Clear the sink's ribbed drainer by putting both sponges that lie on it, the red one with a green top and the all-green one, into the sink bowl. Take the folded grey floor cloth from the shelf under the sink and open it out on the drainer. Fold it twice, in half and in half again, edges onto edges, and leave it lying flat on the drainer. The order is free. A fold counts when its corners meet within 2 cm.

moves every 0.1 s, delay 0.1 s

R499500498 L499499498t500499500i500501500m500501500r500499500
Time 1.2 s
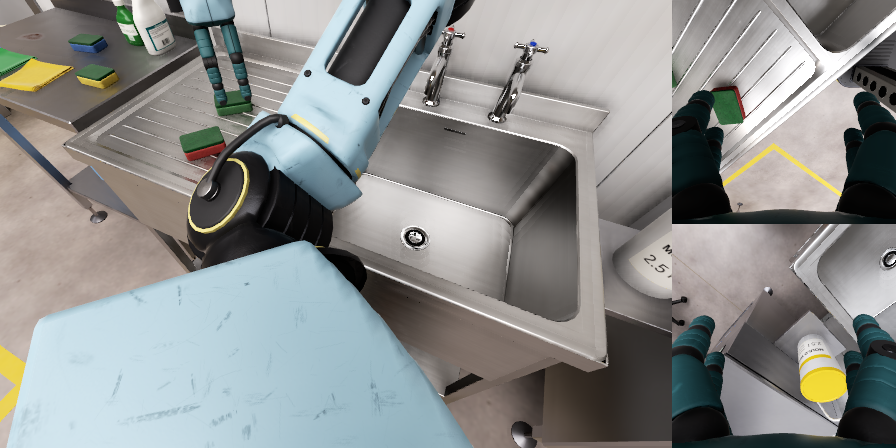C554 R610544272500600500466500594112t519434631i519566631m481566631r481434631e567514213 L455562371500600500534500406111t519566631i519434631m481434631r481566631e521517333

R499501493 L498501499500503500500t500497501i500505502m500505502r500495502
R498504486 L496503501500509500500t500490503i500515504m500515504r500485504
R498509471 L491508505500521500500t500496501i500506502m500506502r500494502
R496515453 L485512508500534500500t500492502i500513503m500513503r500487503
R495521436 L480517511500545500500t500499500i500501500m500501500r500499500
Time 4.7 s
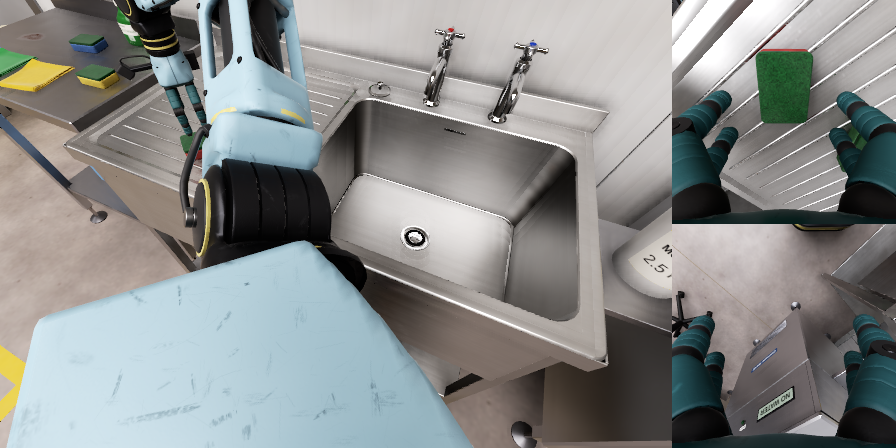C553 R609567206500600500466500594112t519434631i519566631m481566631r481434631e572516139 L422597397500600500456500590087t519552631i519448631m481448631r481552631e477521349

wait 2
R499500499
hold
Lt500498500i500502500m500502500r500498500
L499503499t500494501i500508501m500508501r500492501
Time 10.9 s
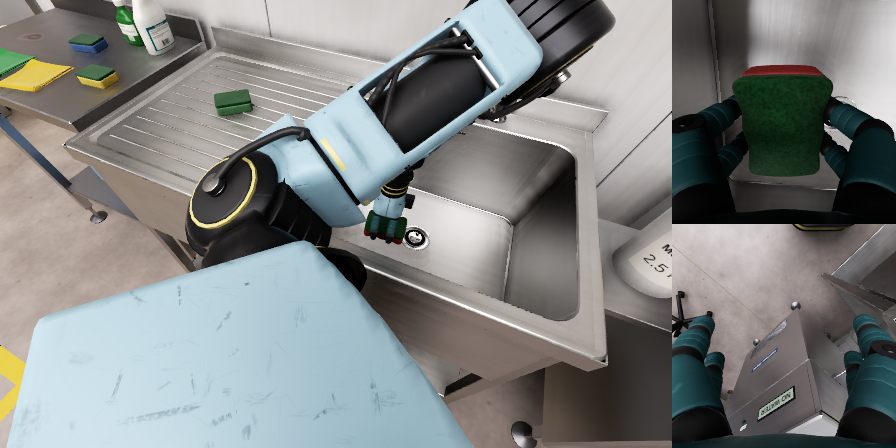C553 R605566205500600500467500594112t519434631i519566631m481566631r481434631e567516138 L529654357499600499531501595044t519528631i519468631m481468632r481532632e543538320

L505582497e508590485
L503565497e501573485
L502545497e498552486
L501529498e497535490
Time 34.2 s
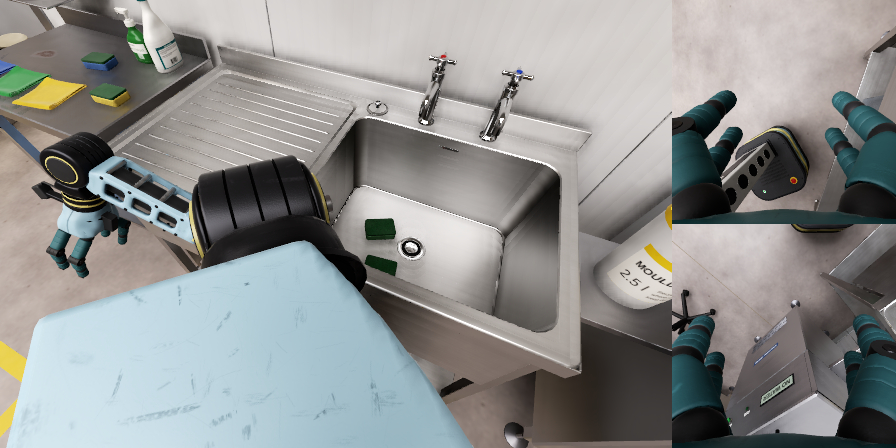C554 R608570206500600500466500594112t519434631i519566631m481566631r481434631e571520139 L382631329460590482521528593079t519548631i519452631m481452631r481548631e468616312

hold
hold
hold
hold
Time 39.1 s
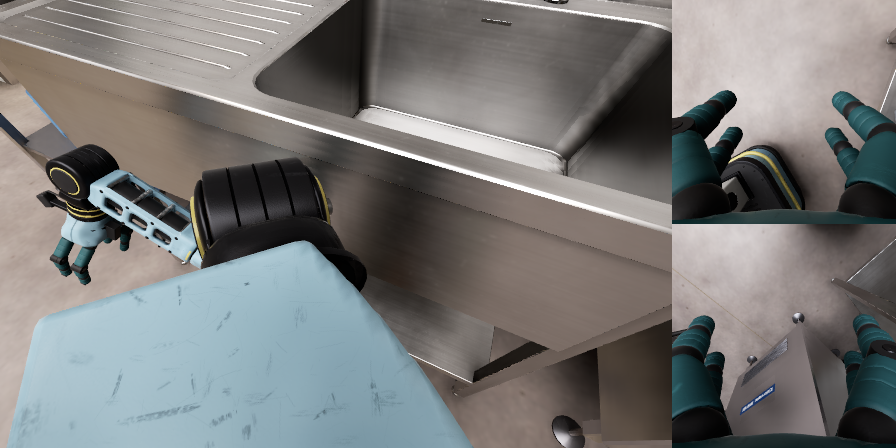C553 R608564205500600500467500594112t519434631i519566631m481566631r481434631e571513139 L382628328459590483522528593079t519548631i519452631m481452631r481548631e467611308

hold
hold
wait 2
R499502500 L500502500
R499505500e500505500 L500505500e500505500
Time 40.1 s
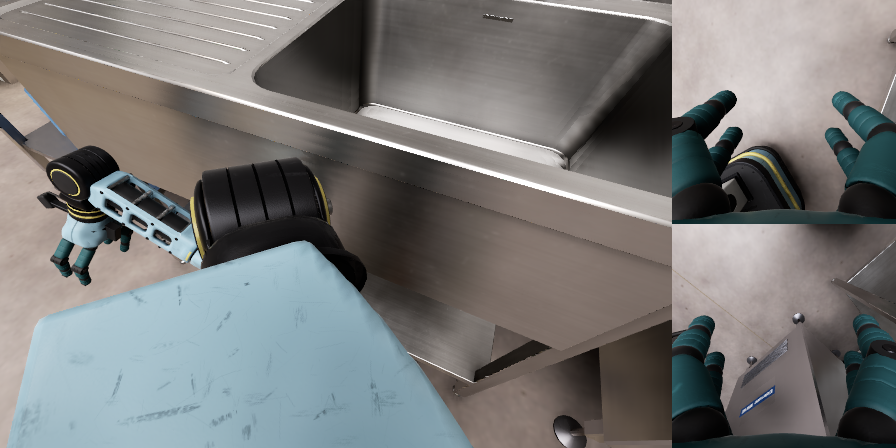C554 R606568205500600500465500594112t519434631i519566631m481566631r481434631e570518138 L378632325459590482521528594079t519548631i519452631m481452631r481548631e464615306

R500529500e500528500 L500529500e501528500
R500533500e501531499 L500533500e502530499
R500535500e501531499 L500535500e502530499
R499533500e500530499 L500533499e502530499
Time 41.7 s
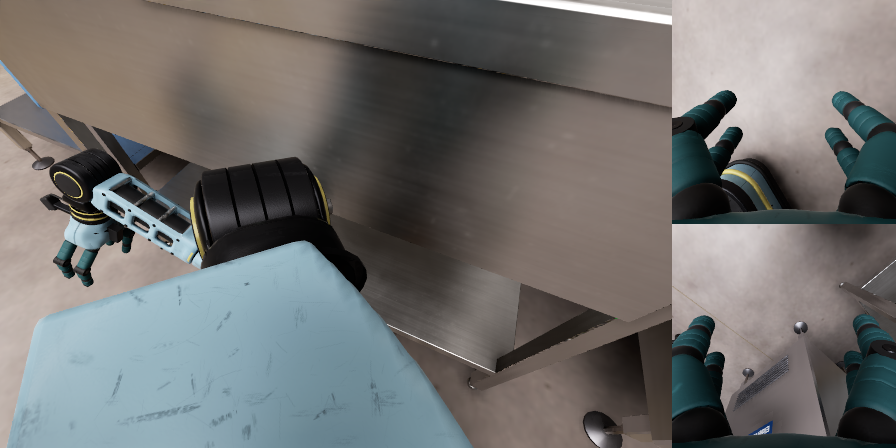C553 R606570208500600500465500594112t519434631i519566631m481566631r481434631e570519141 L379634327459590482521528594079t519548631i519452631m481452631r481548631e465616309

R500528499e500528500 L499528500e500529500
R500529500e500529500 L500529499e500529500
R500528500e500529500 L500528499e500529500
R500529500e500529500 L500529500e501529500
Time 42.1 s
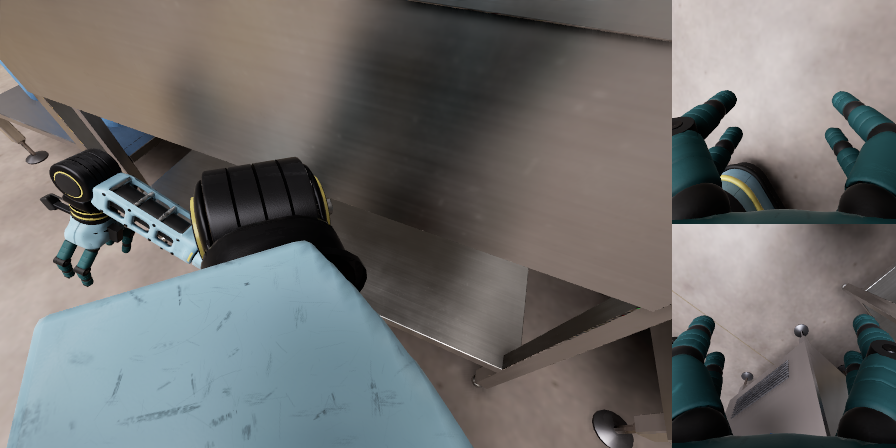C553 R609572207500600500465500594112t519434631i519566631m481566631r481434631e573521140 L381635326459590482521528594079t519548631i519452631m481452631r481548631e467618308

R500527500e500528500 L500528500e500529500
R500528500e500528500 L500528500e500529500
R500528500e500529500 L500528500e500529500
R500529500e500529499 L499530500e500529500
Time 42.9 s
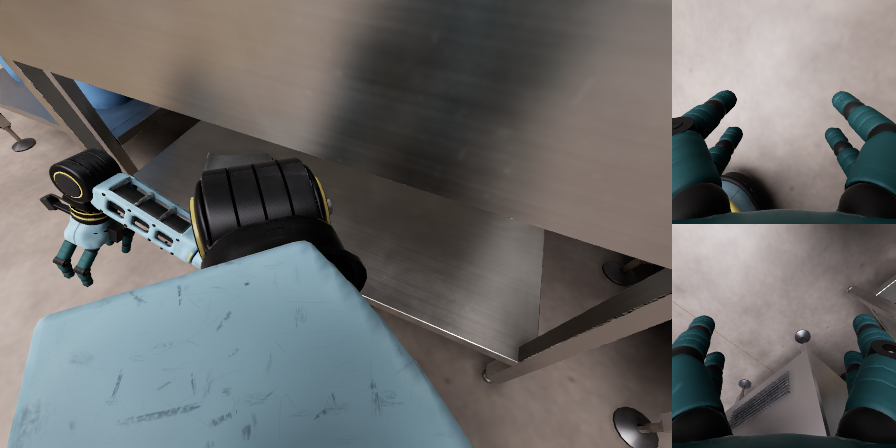C554 R605574205500600500466500594112t519434631i519566631m481566631r481434631e569523139 L378637326459590482521528594079t519548631i519452631m481452631r481548631e464620307

R500529500e500529500 L500529500e500530500
R500529500e500529500 L500529499e500530500
R500526500e500529500 L500526499e499529500
R500522500e499527501 L500523500e498528501
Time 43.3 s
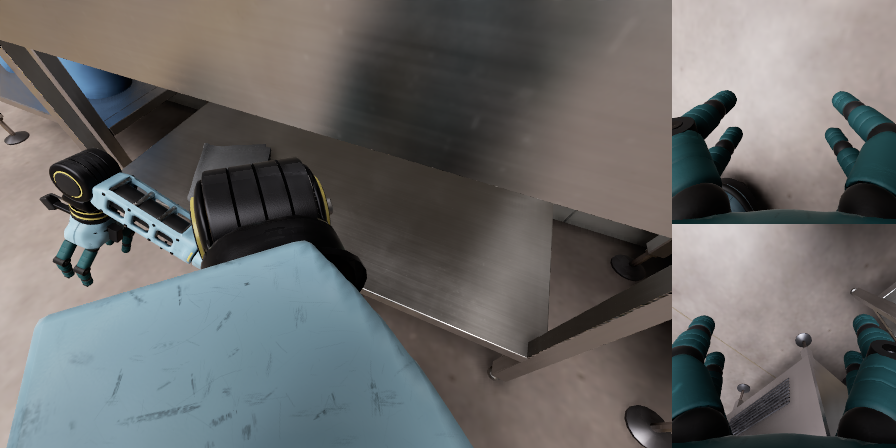C554 R609572207500600500465500594112t519434631i519566631m481566631r481434631e574522139 L381636324460590482520528594079t519548631i519452631m481452631r481548631e467619307

R500517500e499522500 L500518500e498522501
R500513500e499515500 L500513500e499516501
hold
hold
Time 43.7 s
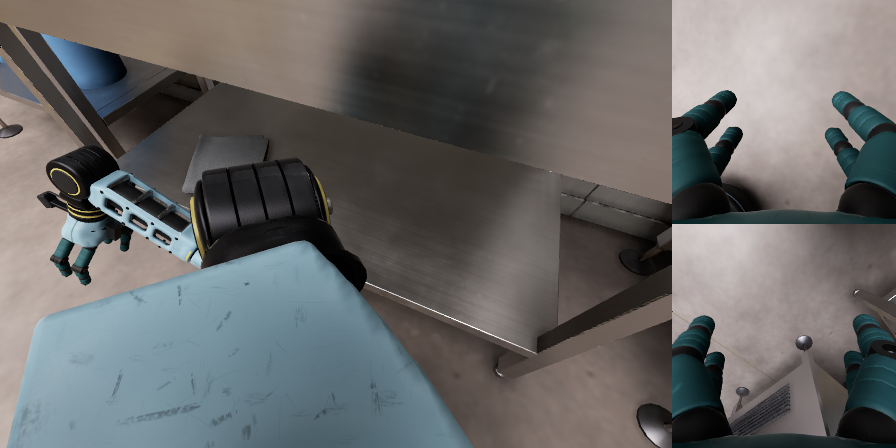C553 R606568206500600500465500594112t519434631i519566631m481566631r481434631e570518139 L379632325459590482521528594079t519548631i519452631m481452631r481548631e464616307

hold
hold
L505499507501499499500e505498510
L511496516502498498500e511495524
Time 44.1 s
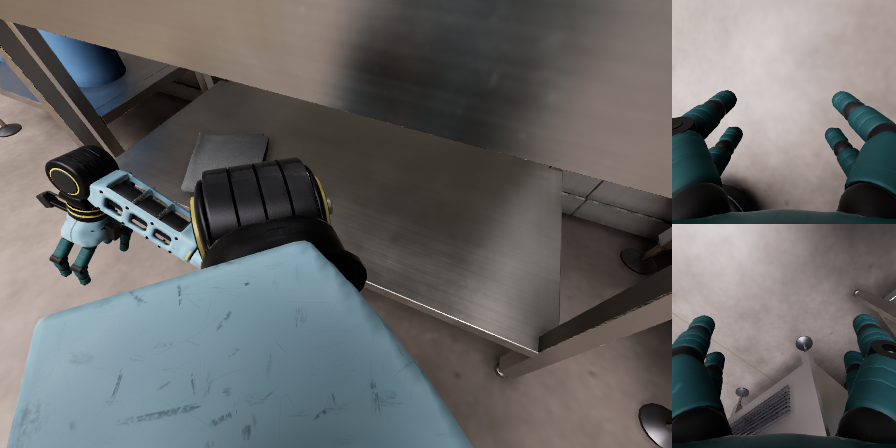C553 R606566205500600500466500594112t519434631i519566631m481566631r481434631e568515139 L379629327459590483522528593079t519548631i519452631m481452631r481548631e465612309

L522491534505495496500e522487546
L532487549507492495500e532476563
L541484561509489493500e539465572
L546483568510487492500e541458569
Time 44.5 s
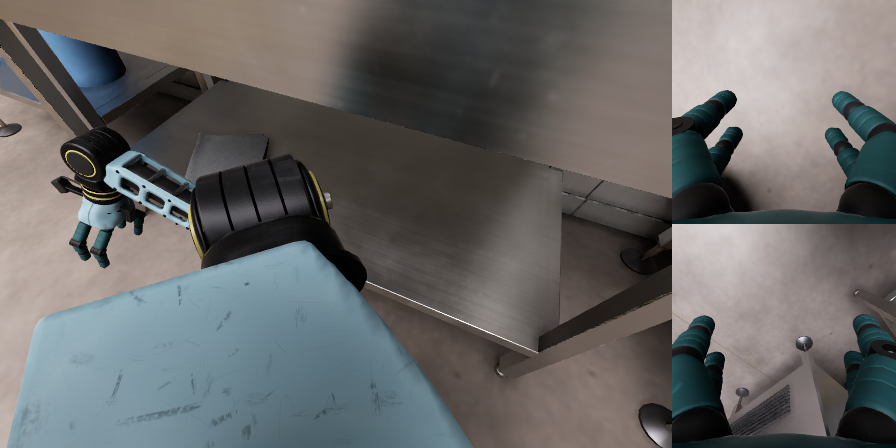C553 R606566205500600500466500594112t519434631i519566631m481566631r481434631e568515139 L388626341465593486517521596079t519548631i519452631m481452631r481548631e473607325

L549484570510487492500e538459556
L550487572509488492500
L551492572509489493500
L552497573508490493500
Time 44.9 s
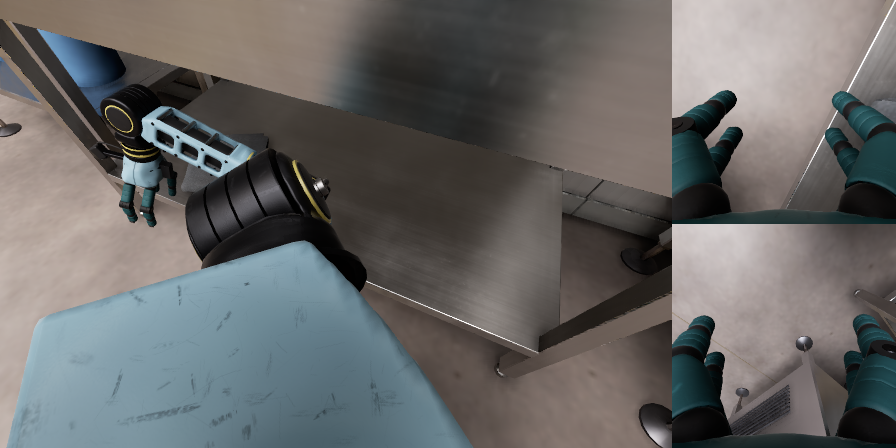C553 R606566205500600500466500594112t519434631i519566631m481566631r481434631e568515139 L404622363474596492505510599079t519548631i519452631m481452631r481548631e485595340

L552502571508491493500
L549504567508492493500e516484511
L540505554507493495500
L530504539505495496500
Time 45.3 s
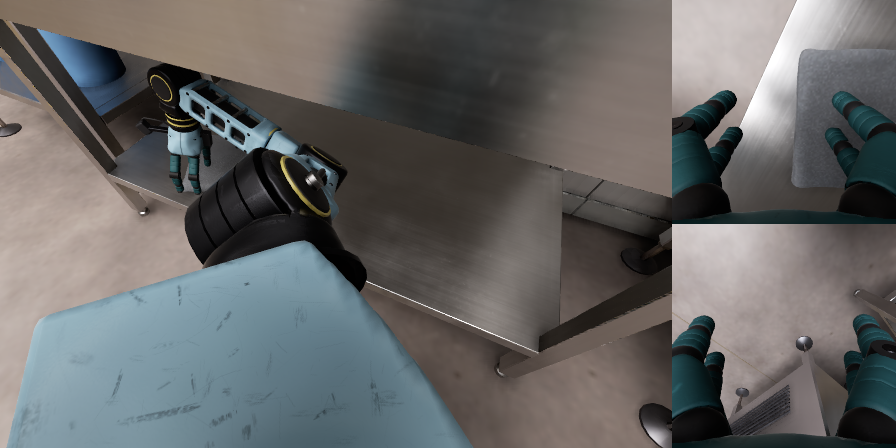C553 R606566205500600500466500594112t519434631i519566631m481566631r481434631e568515139 L419623384480598496495503600079t519548631i519452631m481452631r481548631e490590344

L518503523
hold
hold
hold
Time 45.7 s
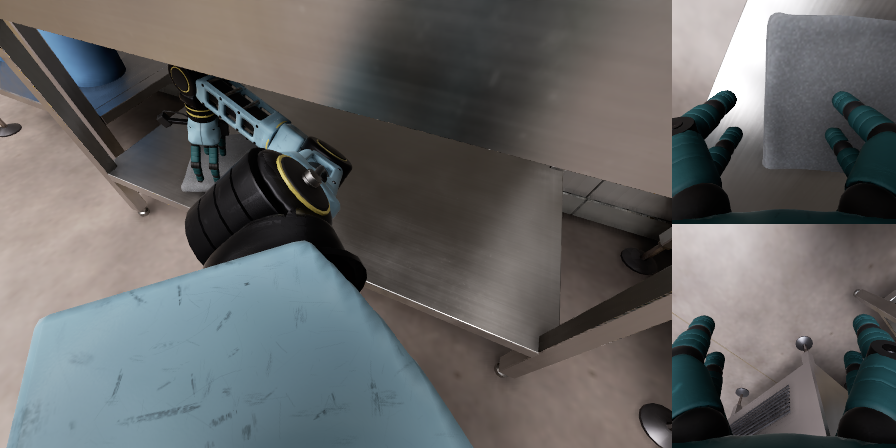C553 R606566205500600500466500594112t519434631i519566631m481566631r481434631e568515139 L424624390482598498493501600079t519548631i519452631m481452631r481548631e492588345

hold
hold
L500504499500501500500
L501510498500502500500
L502520496501505499500
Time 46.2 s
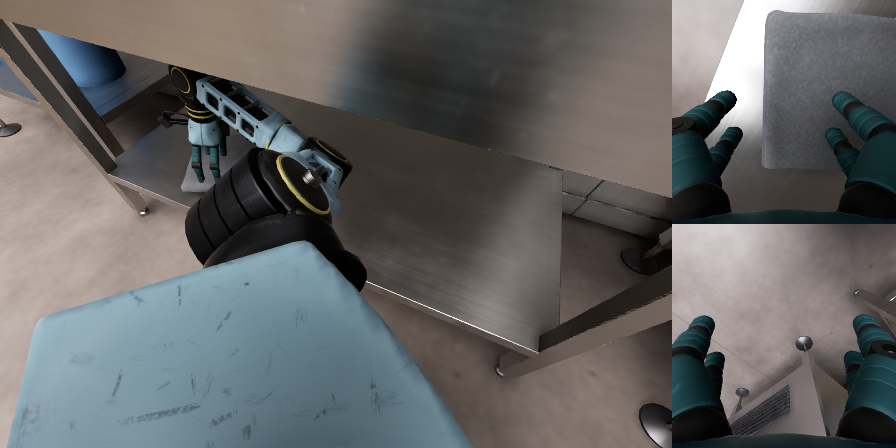C553 R606566205500600500466500594112t519434631i519566631m481566631r481434631e568515139 L424625390482598499494500600079t519548631i519452631m481452631r481548631e492589344

L503527495501506499500
L503528495501505499500
L502524497
L501520498500502500500
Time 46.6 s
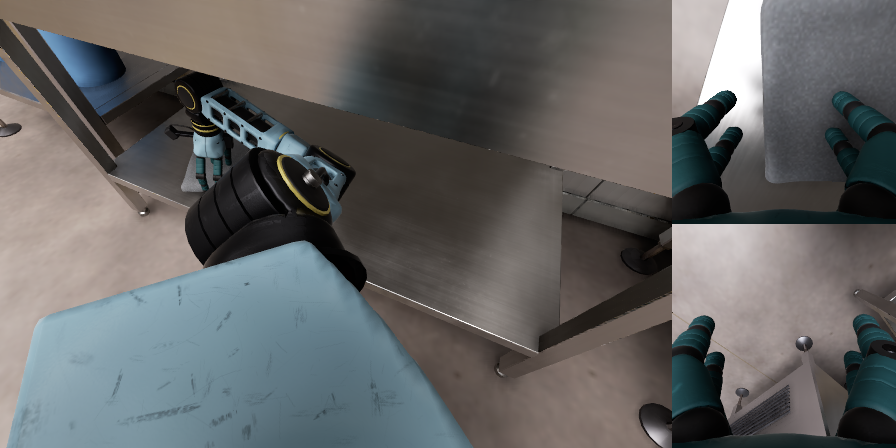C553 R606566205500600500466500594112t519434631i519566631m481566631r481434631e568515139 L425633388483599500499500600079t519548631i519452631m481452631r481548631e494591342

L501517499
L500513500
L500509500
L500505500
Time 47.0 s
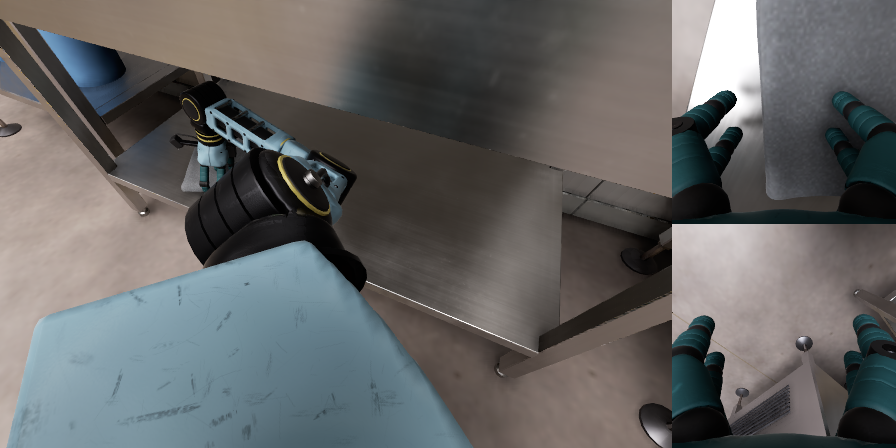C553 R606566205500600500466500594112t519434631i519566631m481566631r481434631e568515139 L425637388483599500500500600079t519548631i519452631m481452631r481548631e494592341

hold
hold
L500505499504500500500
L500507499507500500500t500495500i500504500m500504500r500495500
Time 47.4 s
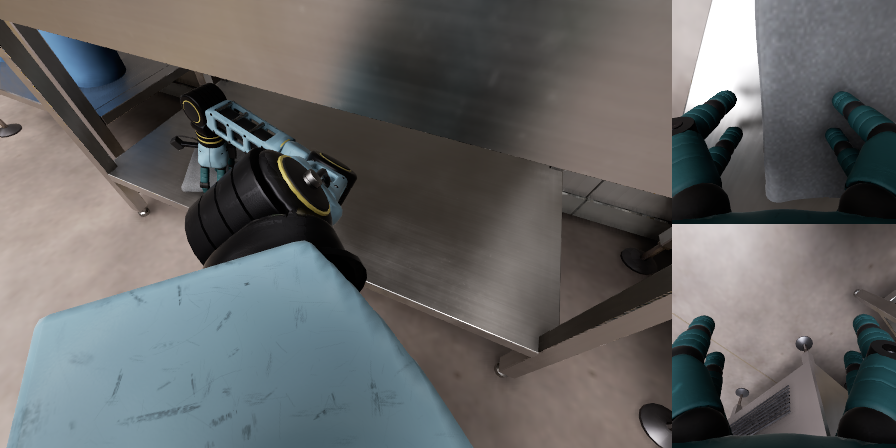C553 R602565204500600500466500594112t519434631i519566631m481566631r481434631e566515138 L421637386483599502500498600079t519548631i519452631m481452631r481548631e490592339

L500507498507500500500
Li500504500r500494501
L500504499t500495500i500504500m500504500r500494501
Lt500495500i500504500m500505500
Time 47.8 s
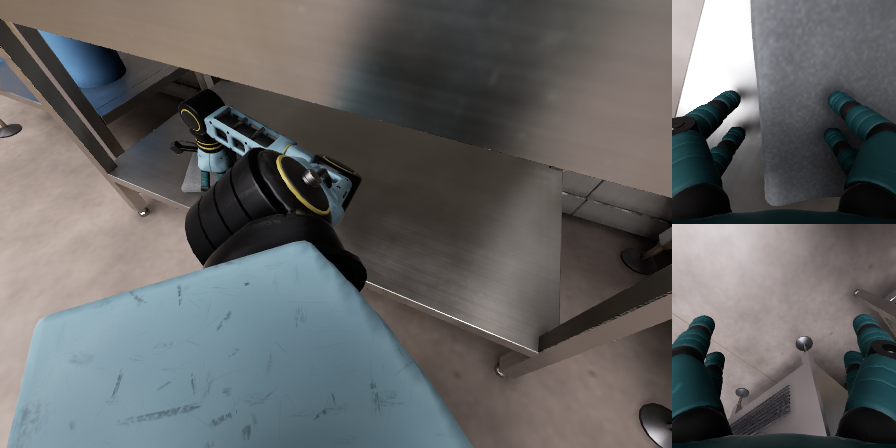C553 R602565204500600500466500594112t519434631i519566631m481566631r481434631e566515138 L421638386483598508499491600071t519544631i519457631m481455631r481546631e492593339

Lt500495500i500504500
Lt500495500i500504500
Lt500495500i500505500m500505500
Lt500495500m500505500r500495500
Lt500495500i500505500m500501500r500499500
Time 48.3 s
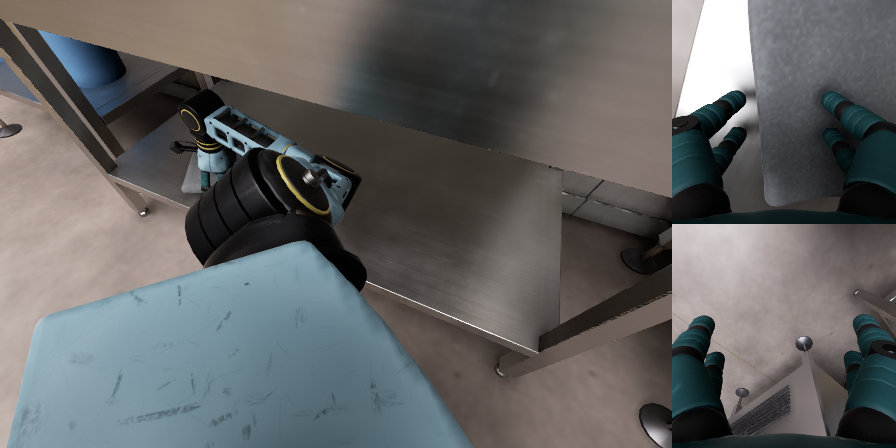C553 R602565204500600500466500594112t519434631i519566631m481566631r481434631e566515138 L421638386483598508499491600059t519538631i519462631m481457631r481545631e492593339

Lt500495500i500505500
Lt500495500i500505500
Lt500495500i500505500
Lt500495500i500505500
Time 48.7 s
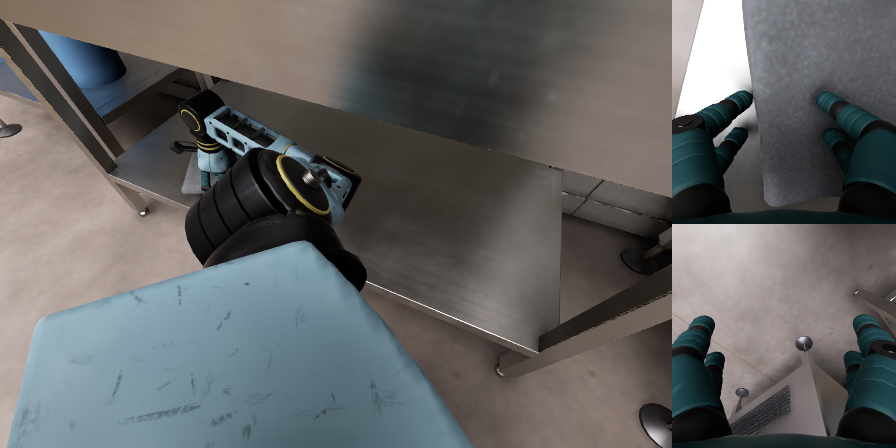C553 R602565204500600500466500594112t519434631i519566631m481566631r481434631e566515138 L421638386483598509499491600050t519533631i519467631m481458631r481545631e492593339

Lt500495500i500506500
Lt500495500i500506500
Lt500495500i500506500
Lt500494500i500506500
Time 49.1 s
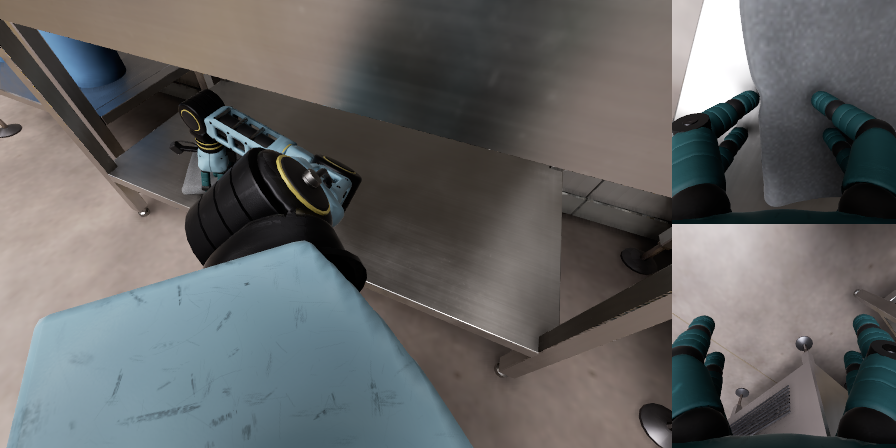C553 R602565204500600500466500594112t519434631i519566631m481566631r481434631e566515138 L421638386483598509499491600040t519529631i519473632m481458631r481545631e492593339

Lt500494500i500506500
Lt500494499i500506499
Lt500494499i500506499
Lt500494500i500506500
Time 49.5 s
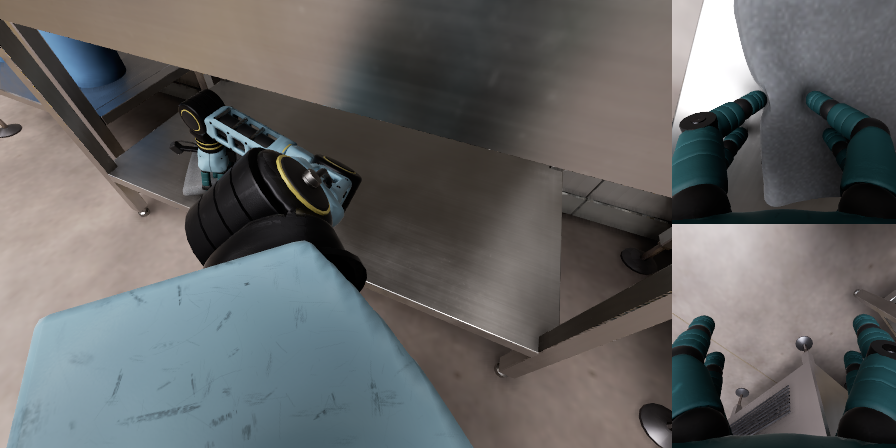C553 R602565204500600500466500594112t519434631i519566631m481566631r481434631e566515138 L421638386483598509499491600029t519525631i519479631m481458631r481545631e492593339

Li500505500
Lt500494500i500505500
Lt500493499i500506499
Lt500497499i500506500
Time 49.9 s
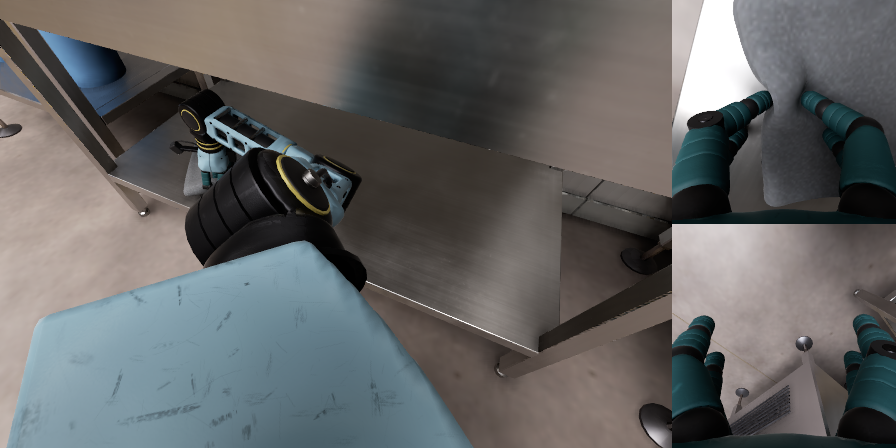C553 R602565204500600500466500594112t519434631i519566631m481566631r481434631e566515138 L421638386483598509499491600019t519521632i519485631m481458631r481545631e492593339

Li500506500
Li500506499
Li500507499
Lt500498499i500507499
Li500507499
Lt500498499i500507499
Lt500497499i500505498m500504501r500495501
Lt500491497i500512494m500512500r500487500
Lt500486496i500519490m500520498r500479499
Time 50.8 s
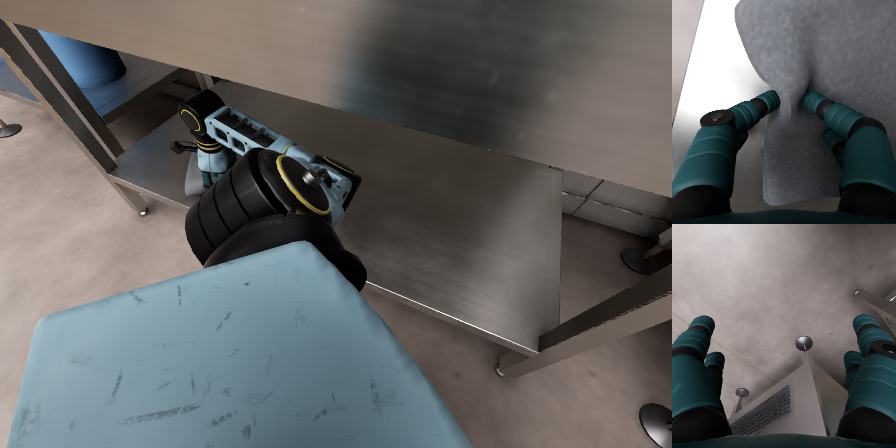C553 R602565204500600500466500594112t519434631i519566631m481566631r481434631e566515138 L421638386483598508499491600015t519522631i519491632m481458631r481545631e492593339

Lt500485495i500520489m500522497r500477498
Lt500485495i500521489m500516497r500480498
Lt500484495i500522490m500510498r500484498
L501503499t500484495i500523489r500488498
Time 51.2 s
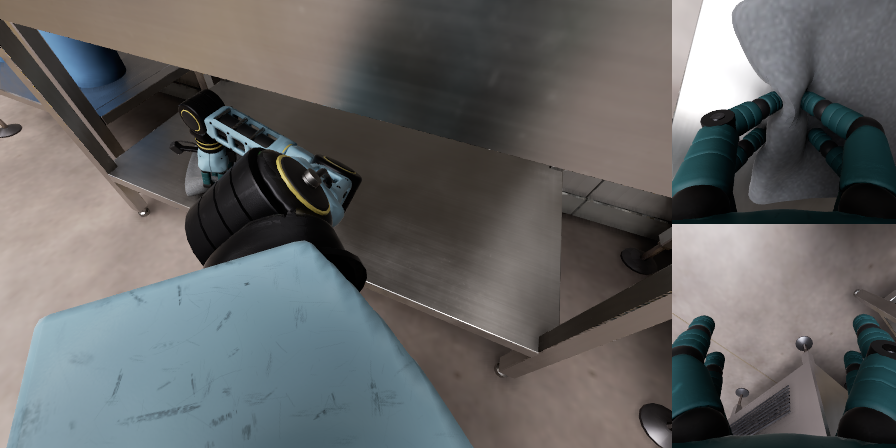C553 R602565204500600500466500594112t519434631i519566631m481566631r481434631e566515138 L421638386483598509499491600009t519519630i519494631m481480629r481528629e492593339

L501497499t500483495m500505499r500490498e499502498
L500488499498500500500t500482495i500524488r500490498
L499473496495500500500t500482494i500525488m500504499
L496459492492500500500t500481494i500526487m500505499r500491498
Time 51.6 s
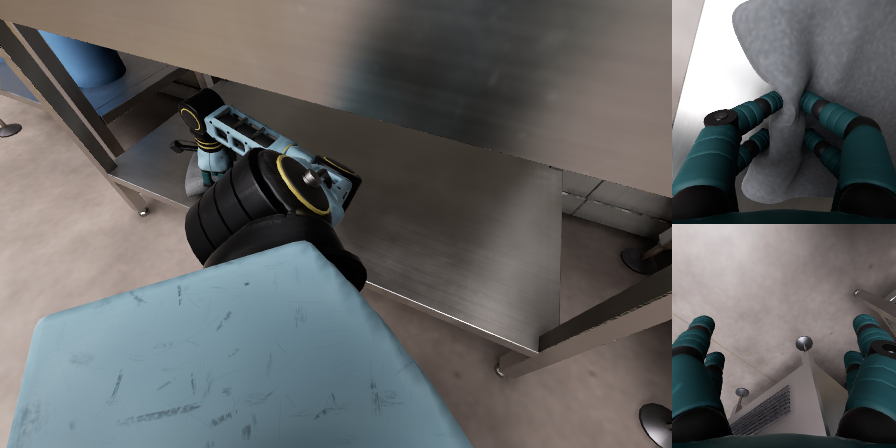C553 R605566205500600500466500594112t519434631i519566631m481566631r481434631e568515139 L425637388483598508500492600008t519518632i519493632m481483628r481522629e496593340

L493452486492500500500t500485496i500521491m500499501r500498500
L490453480t500483495i500522489m500502500r500496500e496484513
L488461476t500481493i500525487m500505498r500493498e501482513
L488469475t500479492i500527485m500509497r500490497e504481512
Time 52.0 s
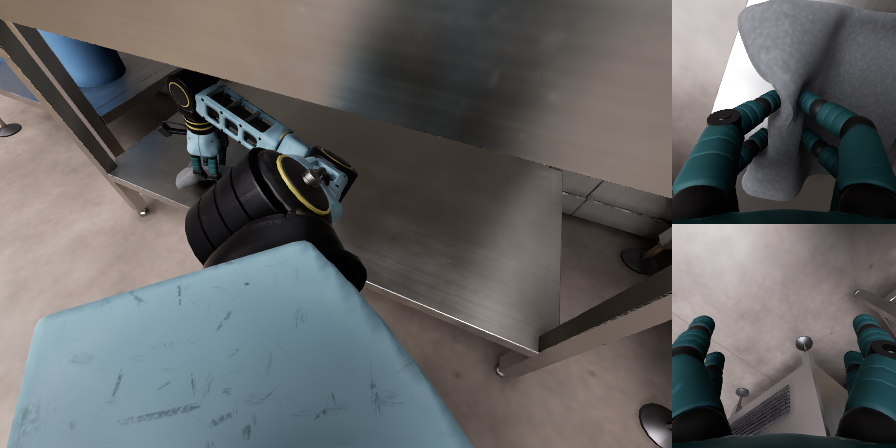C553 R605566205500600500466500594112t519434631i519566631m481566631r481434631e568515139 L423623384483599501500499600008t519517632i519493634m481482629r481521629e494589344

L491481481e504486509
hold
L498496495
Lr500491497
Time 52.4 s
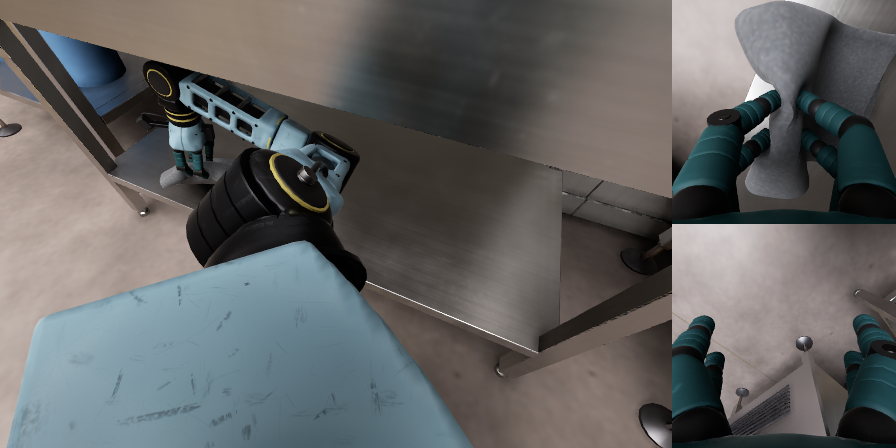C553 R606566205500600500466500594112t519434631i519566631m481566631r481434631e568515139 L420617378483599501500499600007t519516633i519493634m481484628r481520629e495586346

Lt500479492
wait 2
L499502498500500501500
L497508492499502503500e500513491
L492517481497504505500e498528480
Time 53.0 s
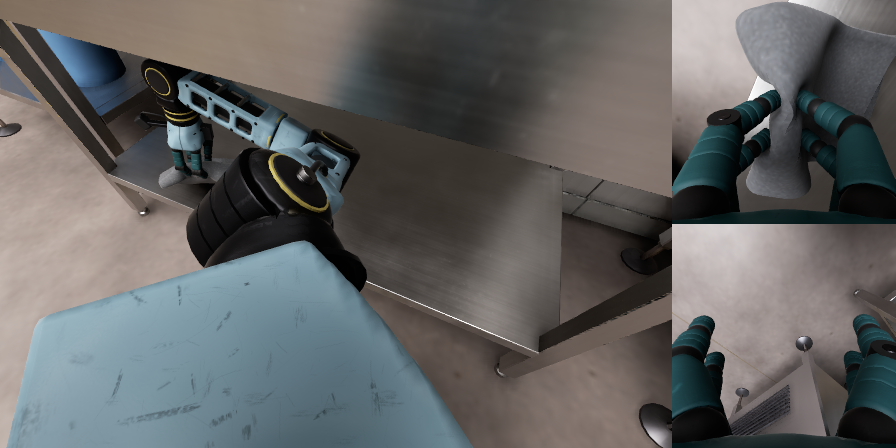C553 R606566205500600500466500594112t519434631i519566631m481566631r481434631e568515139 L420617378483598500500500600007t519516633i519492634m481484628r481520629e495586346

L484526465496507509500e493544466
L471530447494509512500e485555451
L456526428494509515500t500483494i500522489m500501500r500497499e475560437
L444515414493509517500t500486495i500517492m500496501r500502500e463556428
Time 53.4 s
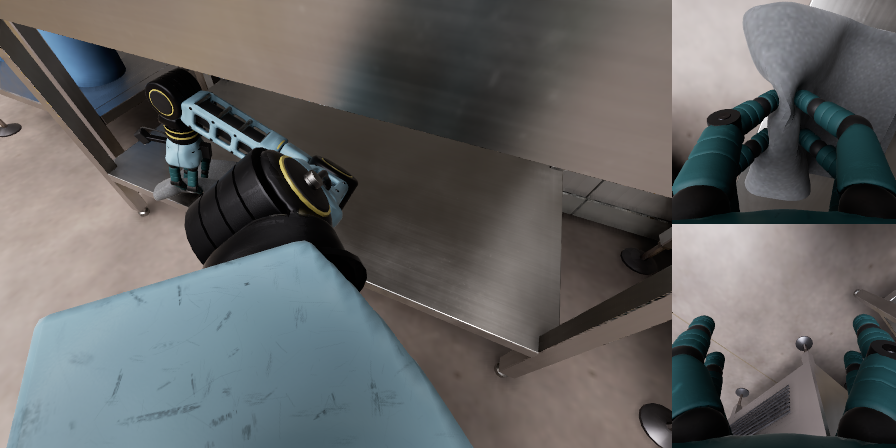C553 R606566205500600500466500594112t519434631i519566631m481566631r481434631e568515139 L415625367473596498507504600007t519515633i519492634m481484628r481520629e492601333

L437499408493508517500m500497501e456546427
L440484414494507516500e454533433
L450476429495505513500t499486495i500520491m500501500r500498500e459520446
L466478451497503509500t499485494i500522490m500504499r500496499e470510463
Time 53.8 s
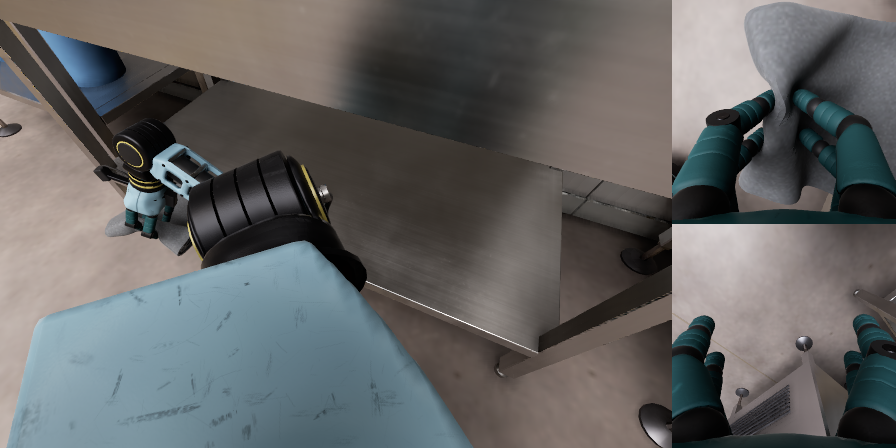C553 R606566205500600500466500594112t519434631i519566631m481566631r481434631e568515139 L396626340457590495514513598008t520515633i519491634m481480630r481522629e478614312

L481486472498502505500t499487496i500519492m500501500r500499500e483504479
Le492502490
hold
Lt499486494i500521490m500503499r500496499
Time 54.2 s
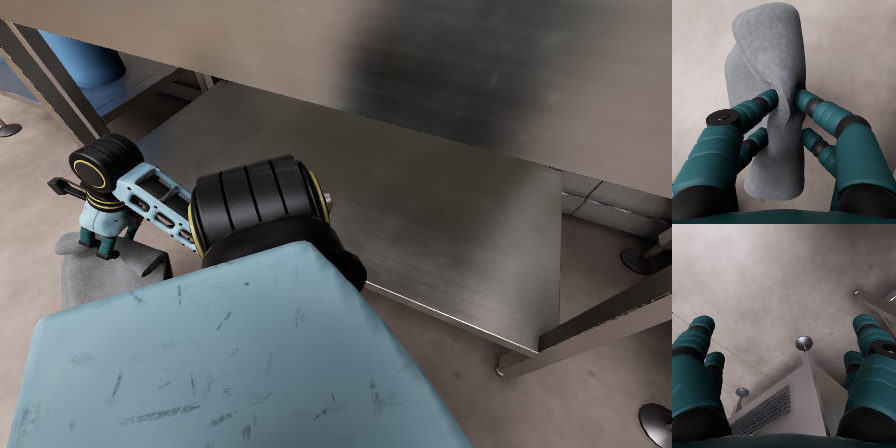C553 R606566205500600500466500594112t519434631i519566631m481566631r481434631e568515139 L389621331451587494516515598007t519514633i519490635m481481630r481522630e474615307

Lt499484494i500523489m500505499r500494499
Lt499483493i500525487m500507497r500492498
Lt499482492i500527486m500508497r500491497
Lt499481492i500529485m500509497r500491497
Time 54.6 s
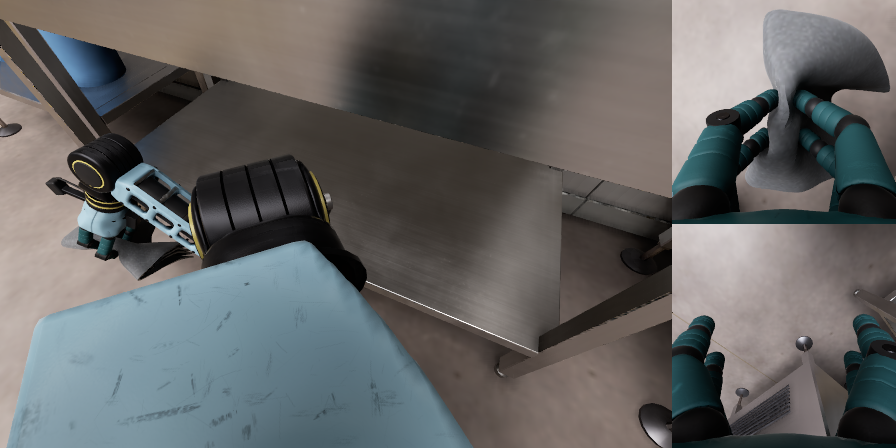C553 R606566205500600500466500594112t519434631i519566631m481566631r481434631e568515139 L389621331451587494516516597007t519513633i519490635m481484628r481519629e474615307

Lt499480491i500530484m500508497r500491497
hold
L501500500
hold
